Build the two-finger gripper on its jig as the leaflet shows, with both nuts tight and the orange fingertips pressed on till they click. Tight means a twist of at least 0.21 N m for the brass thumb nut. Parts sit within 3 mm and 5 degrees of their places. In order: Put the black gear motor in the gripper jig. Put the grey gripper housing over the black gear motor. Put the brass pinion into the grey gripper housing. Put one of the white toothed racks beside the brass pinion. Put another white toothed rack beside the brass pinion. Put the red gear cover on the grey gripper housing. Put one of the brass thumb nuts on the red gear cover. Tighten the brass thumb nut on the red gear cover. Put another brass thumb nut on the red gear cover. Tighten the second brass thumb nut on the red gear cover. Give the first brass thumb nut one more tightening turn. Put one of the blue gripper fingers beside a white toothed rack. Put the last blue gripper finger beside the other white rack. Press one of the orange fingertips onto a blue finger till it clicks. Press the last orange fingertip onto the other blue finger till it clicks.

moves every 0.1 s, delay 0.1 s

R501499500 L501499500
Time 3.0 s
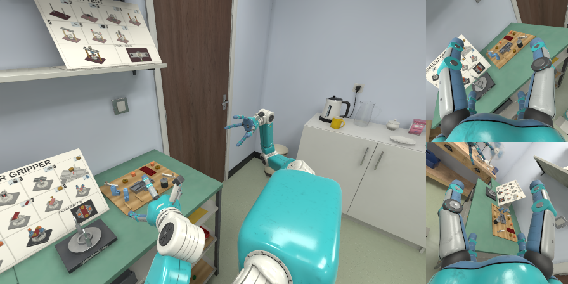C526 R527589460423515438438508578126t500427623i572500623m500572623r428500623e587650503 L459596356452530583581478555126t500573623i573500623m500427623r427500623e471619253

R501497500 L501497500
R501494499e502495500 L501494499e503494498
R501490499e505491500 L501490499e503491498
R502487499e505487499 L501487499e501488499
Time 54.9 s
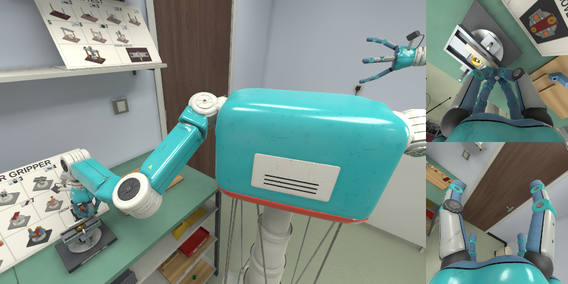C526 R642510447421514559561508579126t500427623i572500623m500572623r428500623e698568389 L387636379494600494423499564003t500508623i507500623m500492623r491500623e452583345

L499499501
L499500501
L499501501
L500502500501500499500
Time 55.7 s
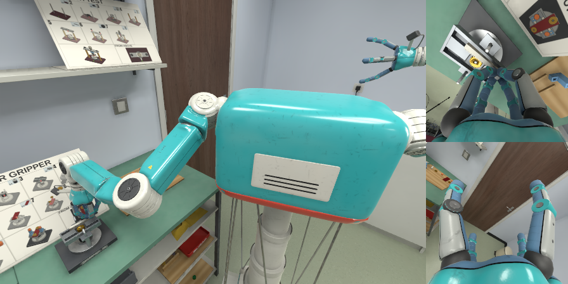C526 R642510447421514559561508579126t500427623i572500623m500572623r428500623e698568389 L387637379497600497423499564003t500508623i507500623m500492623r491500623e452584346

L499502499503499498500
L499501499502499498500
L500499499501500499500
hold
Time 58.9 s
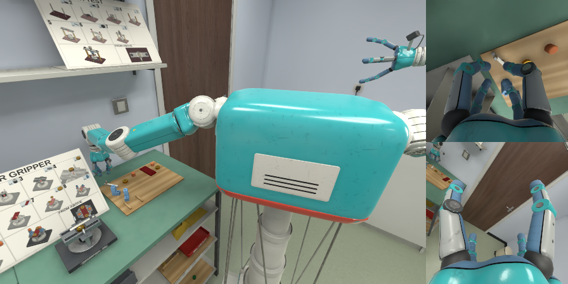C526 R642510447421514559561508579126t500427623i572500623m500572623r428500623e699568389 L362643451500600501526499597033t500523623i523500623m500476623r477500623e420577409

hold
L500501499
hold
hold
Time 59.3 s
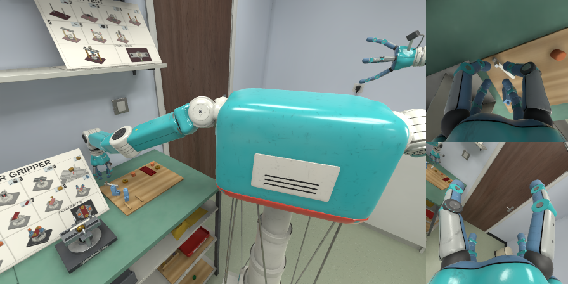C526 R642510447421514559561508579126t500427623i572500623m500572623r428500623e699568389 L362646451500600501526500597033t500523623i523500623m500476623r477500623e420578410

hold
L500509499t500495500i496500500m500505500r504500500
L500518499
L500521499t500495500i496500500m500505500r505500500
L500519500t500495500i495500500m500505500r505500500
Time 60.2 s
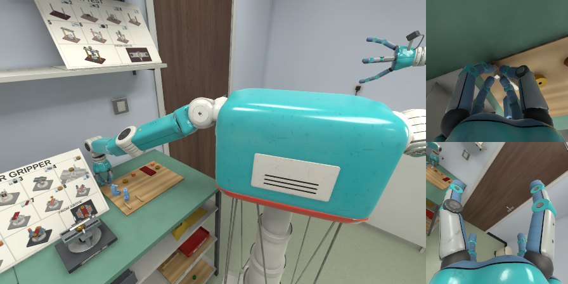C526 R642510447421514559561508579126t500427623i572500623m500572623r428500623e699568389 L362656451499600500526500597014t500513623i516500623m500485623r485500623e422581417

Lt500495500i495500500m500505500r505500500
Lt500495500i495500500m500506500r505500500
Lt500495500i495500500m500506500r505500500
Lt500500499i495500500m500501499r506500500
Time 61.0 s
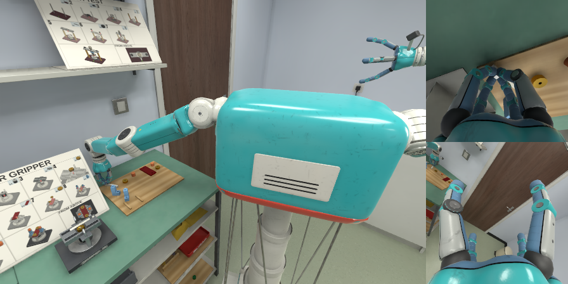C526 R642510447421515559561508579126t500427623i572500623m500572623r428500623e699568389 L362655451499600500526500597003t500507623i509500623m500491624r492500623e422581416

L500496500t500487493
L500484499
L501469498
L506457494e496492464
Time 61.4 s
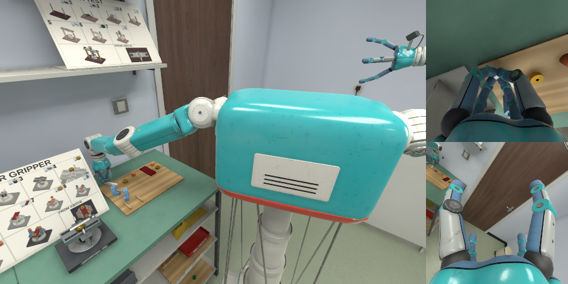C526 R642510447421515559561508579126t500427623i572500623m500572623r428500623e698568389 L362649451499600500526500597002t500507624i508500623m500491624r492500623e421579411

L512452489501499501500
L517462484502495505500
L521475481503492509500
L523481479503492511500e515505448
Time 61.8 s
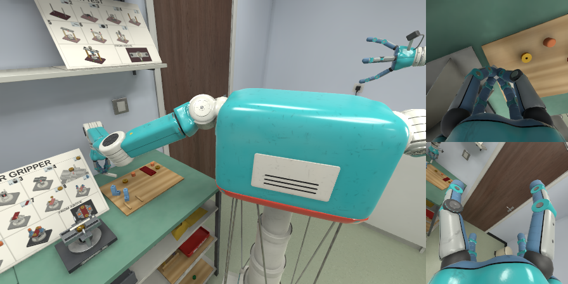C526 R642510447421515559561508579126t500427623i572500623m500572623r428500623e698568389 L369633444491600503519499598002t500507624i508500623m500491624r492500623e421577388

L528486474504490514500e523509446
L533493467506486516500e534513441
L533496459507483517500e542514443
L528496452506481517500e548513448
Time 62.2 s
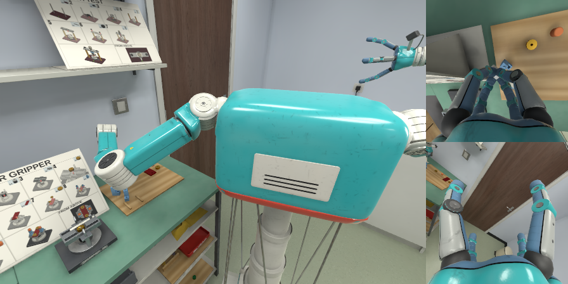C526 R642510447421515559561508579126t500427623i572500623m500572623r428500623e699568389 L381629429467594507500492600002t500507624i508500623m500491624r492500623e434582362

L520496447505479513500e550513458
L511497443504477508500e549518472
L503497441503477502500e539512480
L498497441504477495500e527510490
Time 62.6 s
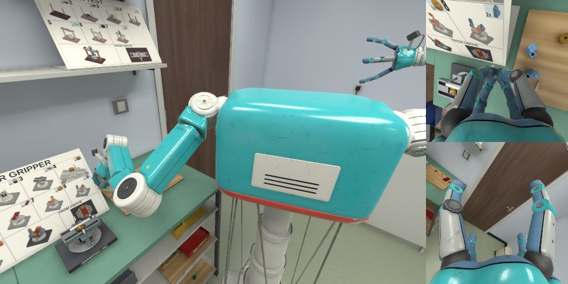C526 R642510447421514559561508579126t500427623i572500623m500572623r428500623e698568389 L385627404454589500468483593002t500507624i508500623m500491624r492500623e454587347

L495496441504478488500e514504494
L496497442505479483500e501493493
L495497443506481481500e493484492
L494497447506483481500e489483495
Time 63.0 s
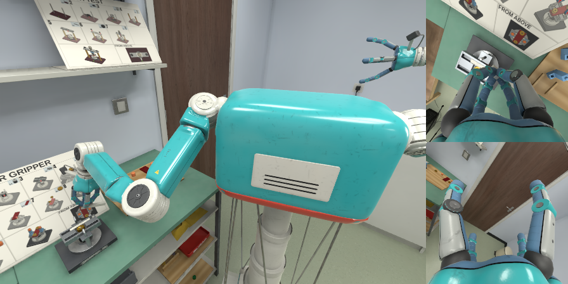C526 R642510447421514559561508579126t500427623i572500623m500572623r428500623e699568389 L382627378477597495437489577002t500507624i508500623m500491624r492500623e456585344

L495500453506486484500e488486498
L497506461505490487500e491490500
L498510471503493491500
L498513485502496496500
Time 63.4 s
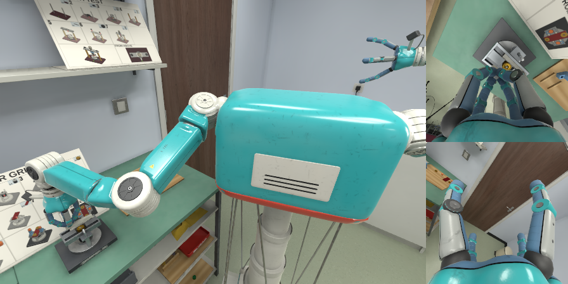C526 R642510447421514559561508579126t500427623i572500623m500572623r428500623e698568389 L381629360499600500424499565002t500507624i508500623m500491624r492500623e452580344

L499513494501498499500
L500508499
L501502500499500500500
hold
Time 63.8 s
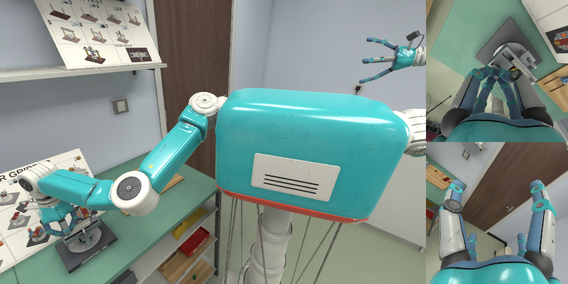C526 R642510447421514559561508579126t500427623i572500623m500572623r428500623e698568389 L380633359500600500422500563002t500507624i508500623m500491624r492500623e451581345

hold
hold
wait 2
L499500499502500499500
L497502499506500496500
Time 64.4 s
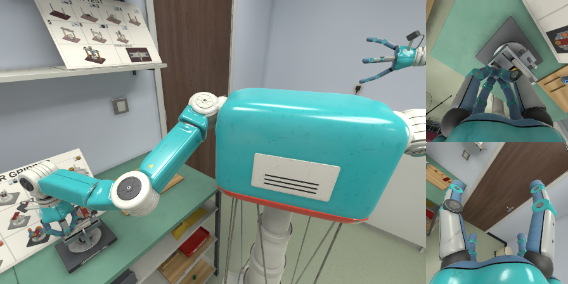C526 R642510447421514559561508579126t500427623i572500623m500572623r428500623e698568389 L380633359500600501422500563002t500507624i508500623m500491624r492500623e451581345

L497504499506500496500
L499504500503500498500
L500502500
L500500500
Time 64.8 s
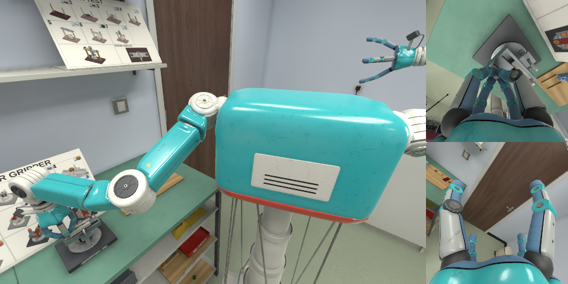C526 R642510447421514559561508579126t500427623i572500623m500572623r428500623e698568389 L380635359505600507422499563002t500507624i508500623m500491624r492500623e449581346

L501500500
L501500499
L501500499
L501501499
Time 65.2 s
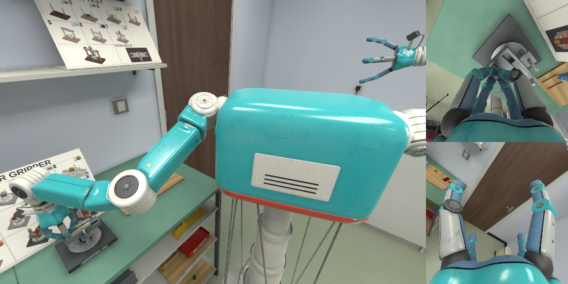C526 R642510447421514559561508579126t500427623i572500623m500572623r428500623e698568389 L380636358504600507422499563002t500507624i508500623m500491624r492500623e449581346

L501502500499500500500
L500502501
L500502501498500501500
L500502501497500502500
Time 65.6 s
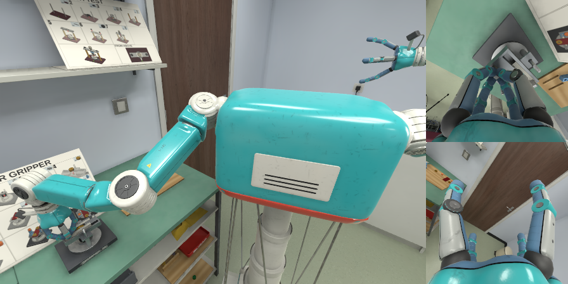C526 R642510447421514559561508579126t500427623i572500623m500572623r428500623e698568389 L380637359504600505422500563002t500507624i508500623m500491624r492500623e450582346

L500502501497500503500
L500502501497499503500
hold
L500500500499500501500
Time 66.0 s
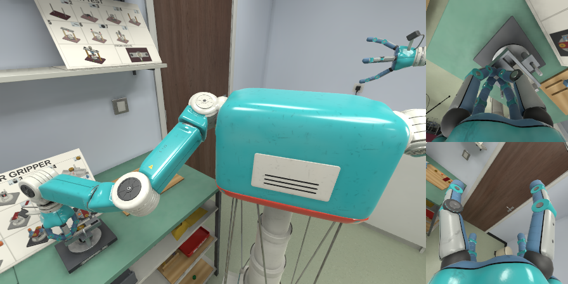C526 R642510447421514559561508579126t500427623i572500623m500572623r428500623e698568389 L380638359500600501422499562002t500507624i508500623m500491624r492500623e451583346

L500499500
hold
hold
Lt500493496i491500495m500510494r510500494
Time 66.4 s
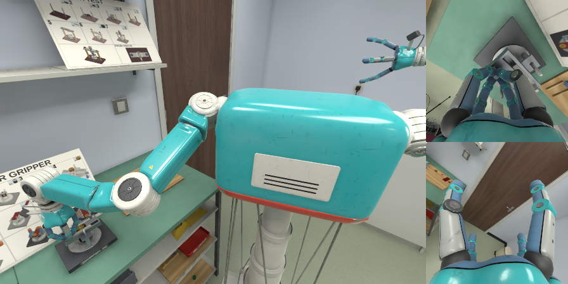C526 R642510447421514559561508579126t500427623i572500623m500572623r428500623e698568389 L380638359499600500422499563002t500507624i508500623m500491624r492500623e452583346

Lt500499500i499500500m500501500r501500500
Lt500501500i501500500m500499500r499500500
L500497500t500503500i502500500m500498500r498500500
L500489500t500503499i503500499m500497499r497500499e500499499
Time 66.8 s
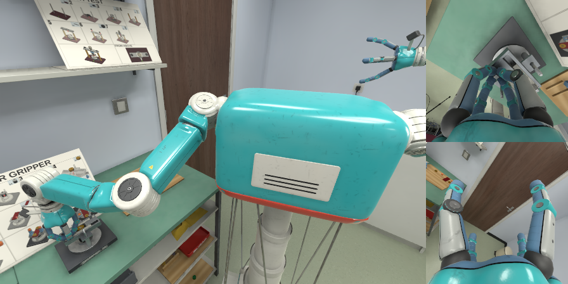C526 R642510447421514559561508579126t500427623i572500623m500572623r428500623e698568389 L380638359500600500422499563007t500509624i510500624m500489624r490500624e452583345

L500478500t500505499i505500499m500496499r496500499e499495497
L500469500i503500500m500498500e498489494
L500466500m500499500r498500500e498486493
L500478500
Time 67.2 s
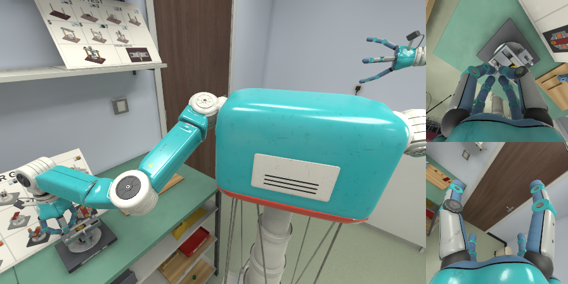C526 R642510447421514559561508579126t500427623i572500623m500572623r428500623e698568389 L380626359499600500422499563014t500514623i514500623m500486624r487500623e451579343

L500492500
hold
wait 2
Lt500508503i512500504m500492503r488500504
Lt500527506i538500506m500473505r461500506
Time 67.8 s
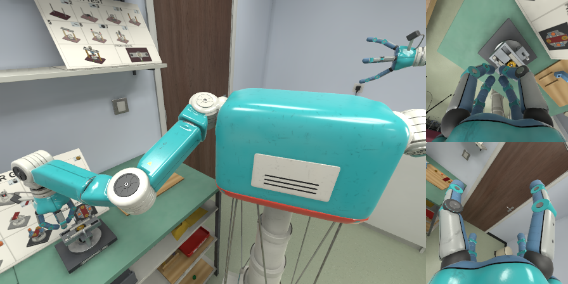C526 R642510447421514559561508579126t500427623i572500623m500572623r428500623e698568389 L380624359499600500422499563015t500514623i514500623m500486624r486500623e451578343

Lt500546503i566500494m500454503r433500495
Lt500546497i566500483m500451497r433500483
Lt500533494i546500481m500465494r454500481
Lt500516495r479500487
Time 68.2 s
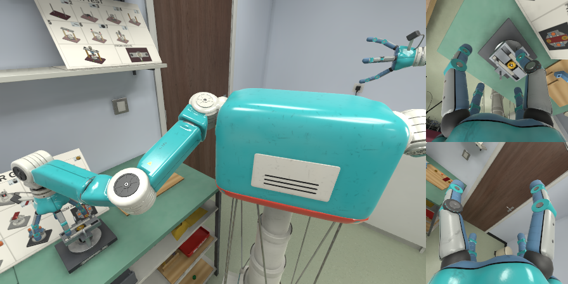C526 R642510447421514559561508579126t500427623i572500623m500572623r428500623e698568389 L380624359499600500422499563110t500563626i580500620m500439627r419500620e451578343

Li511500492r490500492
Lr497500497
L501499502t500496500m500503499r496500496
L505501514499502502500t500485500m500512500
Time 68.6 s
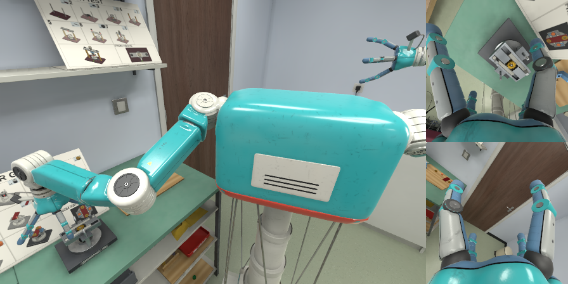C526 R642510447421514559561508579126t500427623i572500623m500572623r428500623e699568389 L380624359499600500422499563126t500572623i596500609m500428623r407500612e451578343

L509503528498506504500t500487500m500512500
L513505540496510509500t500490500m500511500e514516501
L517506548494514513500t500494500m500511500e518520502
L519506552494517515500m500511500e518520504
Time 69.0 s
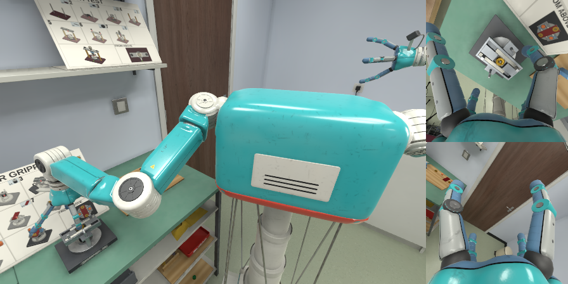C526 R642510447421514559561508579126t500427623i572500623m500572623r428500623e699568389 L385626373489599497430494571102t500557623i596500609m500442623r407500612e457584343

L519507553494519516500t500496500m500511500e515518505
L519508554495521515500t500494500m500511500e511517506
L518507554496523513500t500493500m500512500e506515509
L517507555496524510500t500492500m500511500
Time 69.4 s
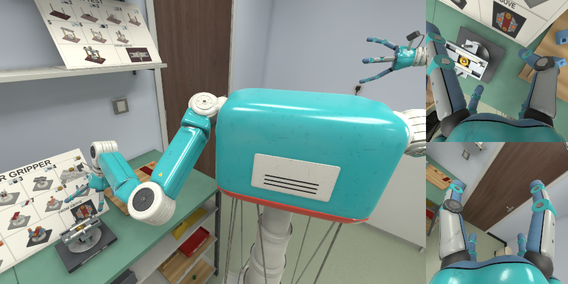C526 R642510447421514559561508579126t500427623i572500623m500572623r428500623e699568389 L394630396464593496457487589082t500551624i596500609m500456623r407500612e462592346

L516507555496524507500t500492500m500505500
L513507555497524502500t500492500m500504500
L509507557497525498500t500493500m500501500
L506508557496525495500t500497499i499500500m500508498r497500497e466505531
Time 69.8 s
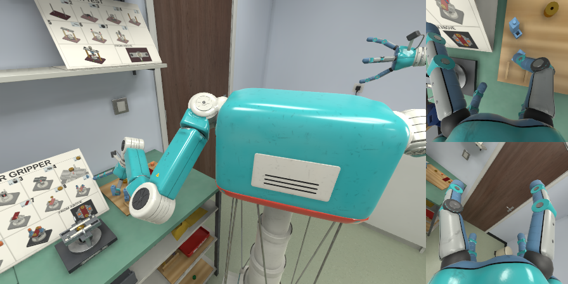C526 R642510447421514559561508579126t500427623i572500623m500572623r428500623e698568389 L402633421457590507494490599064t500541624i596500609m500463623r407500612e453595354

L503507556495524492500t500497500i500500499m500501500r496500497e464504537
L501506557495523489500t500496499i500500499m500504499e460500545
L499506557493522486500t500491498i498500502m500509498r498500499e460497551
L499506558492521485500t500498500i500500501m500498500r497500497e463495560
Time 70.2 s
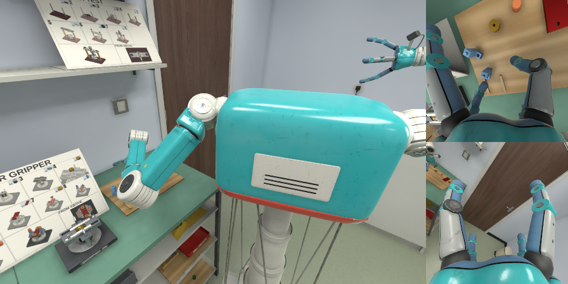C526 R642510447421514559561508579126t500427623i572500623m500572623r428500623e699568389 L404636446473596512529496596055t500536623i595500608m500468623r406500611e437595374

L499506558492519485500r498500498e470494565
L499508555492516487500i501500499e479494565
L499510550494513490500e488495562
L499513541496509494500e496498550
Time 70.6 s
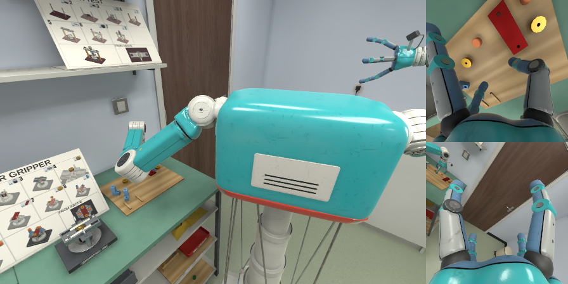C526 R642510447421514559561508579126t500427623i572500623m500572623r428500623e698568389 L405640471495600503554500584055t500535623i595500609m500466623r404500609e428592403

L500516530498504497500
L500517517i502500498
L500515506i502500498
L500509501
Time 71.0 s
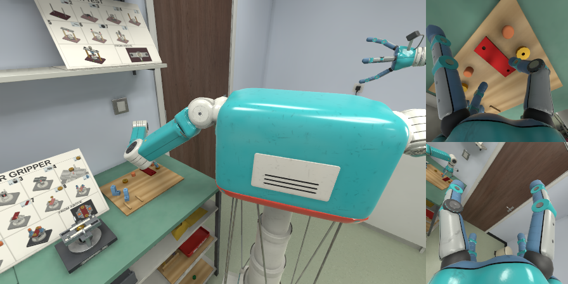C526 R642510447421515559561508579126t500427623i572500623m500572623r428500623e698568389 L406648483500600499559501581056t500535623i593500612m500465623r404500609e430593414

Li502500498
Li502500498
Li504500496
hold
hold
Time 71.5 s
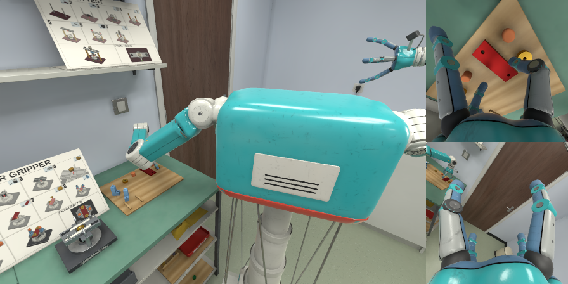C526 R642510447421514559561508579126t500427623i572500623m500572623r428500623e698568389 L406649483500600500559500581056t500535623i592500612m500465623r404500609e430594414

L500507499
L500516500
L500519500501501500500
L500517500
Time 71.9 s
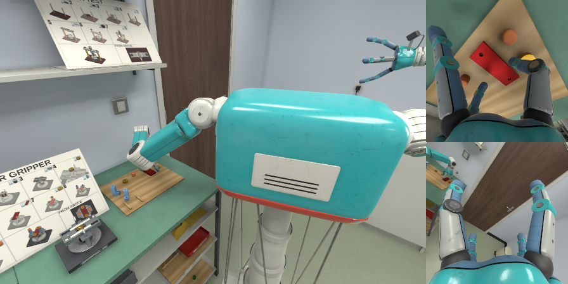C526 R642510447421515559561508579126t500427623i572500623m500572623r428500623e698568389 L406655483500600500559500581056t500535623i592500612m500465623r404500609e431595415

L500510499
hold
hold
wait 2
L500500500
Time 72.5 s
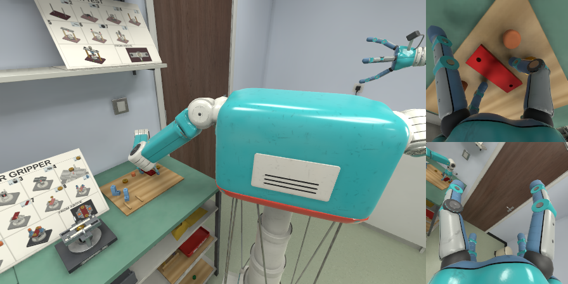C526 R642510447421514559561508579126t500427623i572500623m500572623r428500623e698568389 L406658483500600501559500580056t500535623i592500612m500465623r404500609e432596415

hold
L500500499
L500501499
hold
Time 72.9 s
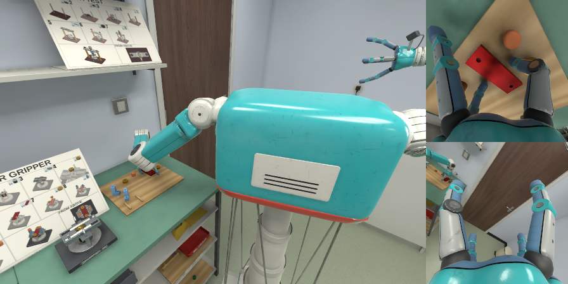C526 R642510447421514559561508579126t500427623i572500623m500572623r428500623e698568389 L406659483500600501559500580056t500535623i592500612m500465623r404500609e432596415

L500501500
L500499500
hold
hold
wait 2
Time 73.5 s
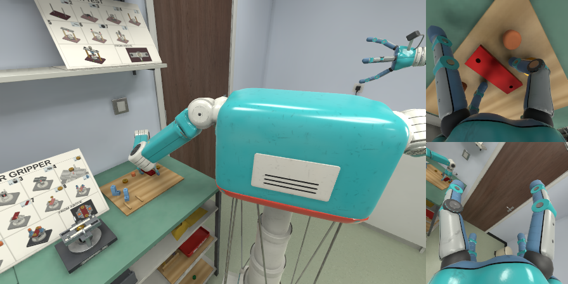C526 R642510447421514559561508579126t500427623i572500623m500572623r428500623e698568389 L406659483500600501559499580056t500535623i592500612m500465623r404500609e432596415

hold
Lt500495500m500504500
hold
Lt500495500m500504500
Lt500495500m500504500
Lt500495500m500504500
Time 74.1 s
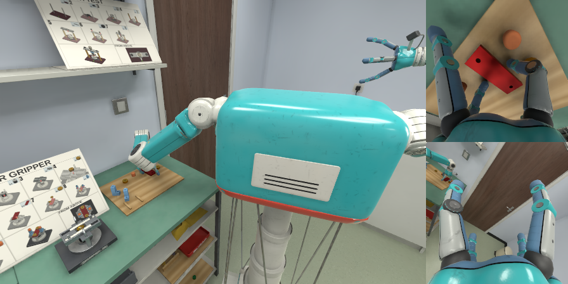C526 R642510447421514559561508579126t500427623i572500623m500572623r428500623e698568389 L406659483500600501559499580047t500530623i592500612m500469623r404500609e432596415

Lt500495500m500504500
Lt500495500m500504500
Lt500495500m500504500
Lt500500499m500504500
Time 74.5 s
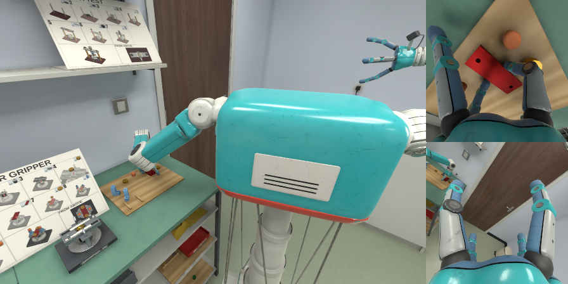C526 R642510447421514559561508579126t500427623i572500623m500572623r428500623e698568389 L406659483500600501559499580037t500525623i592500612m500474623r404500609e432596415

Lt500493497i503500497m500510497r501500501
Lt500485493i501500499m500520491r505500504
Lt500479489i498500502m500527485
Lt500480490i496500503r505500504
Lt500480490i496500503m500527486r505500504
Li496500503r505500504
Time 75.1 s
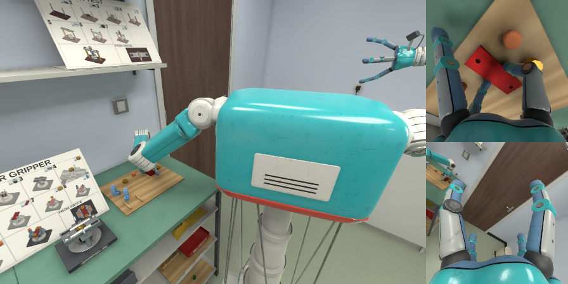C526 R642510447421514559561508579126t500427623i572500623m500572623r428500623e698568389 L406659483500600501559500580034t500522622i589500615m500475622r409500613e432596415

Li496500502r506500504
Li498500501r506500504
L500490499500500501500i498500501r506500504
L500476499501500502500i495500503r506500503
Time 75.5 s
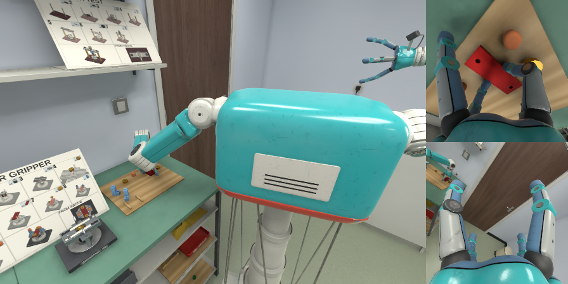C526 R642510447421515559561508579126t500427623i572500623m500572623r428500623e698568389 L406659483499600501559500580034t500522622i584500617m500475622r416500618e432596414

L500463495504500504500
L500452488507500508500e491490469
L500452476508500512500r504500502e495491456
L500458461508500515500e500492442
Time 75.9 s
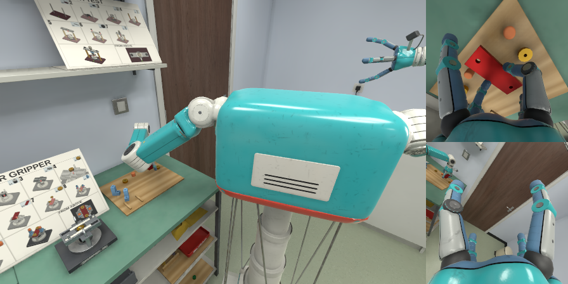C526 R642510447421515559561508579126t500427623i572500623m500572623r428500623e698568389 L406641479490599509560499580034t500522622i580500620m500475622r421500620e428591401

L500470449507500516500e508492434
L500483442505500516500e517493432
L500491439502500514500
L500494439498500512500
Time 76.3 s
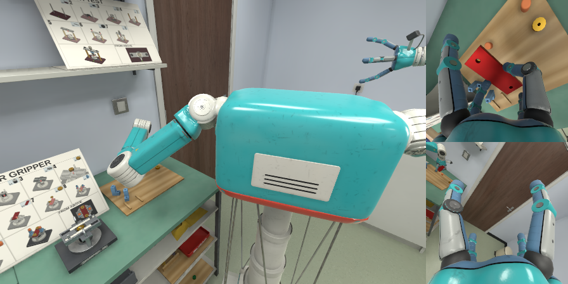C526 R642510447421514559561508579126t500427623i572500623m500572623r428500623e698568389 L404631456467593519559505581034t500522622i580500620m500475622r424500622e433588372

L499494439495500508500
L499494439493499503500e527486456
L497493440492499498500e535502466
L496493439491499494500e538512476
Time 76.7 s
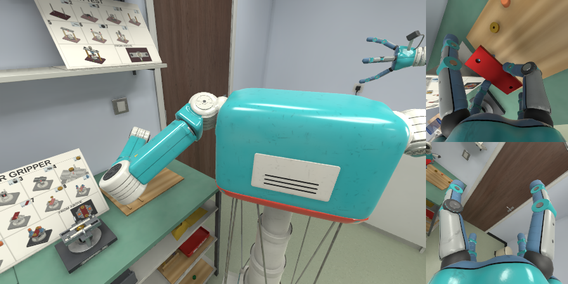C526 R642510447421514559561508579126t500427623i572500623m500572623r428500623e698568389 L402628429458590511558516580034t500522622i580500620m500475622r424500622e445583351

L493494440491499489500e533514485
L489494441493499486500e522508491
L485494441495500484500e511500493
L481493441497500483500e501492493
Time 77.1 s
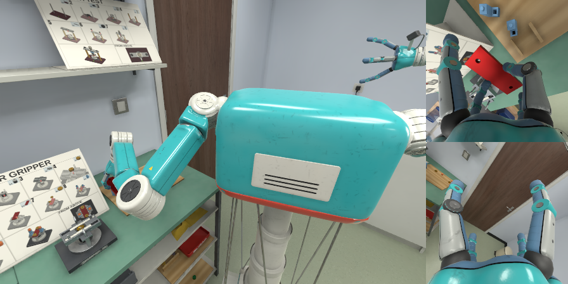C526 R642510447421514559561508579126t500427623i572500623m500572623r428500623e698568389 L398626402474597500560516579034t500522622i580500620m500475622r424500622e455586345

L479494444500500484500e493484494
L478495448501501486500e490480494
L480499454501501491500e491483496
L484504463501500496500e495490497
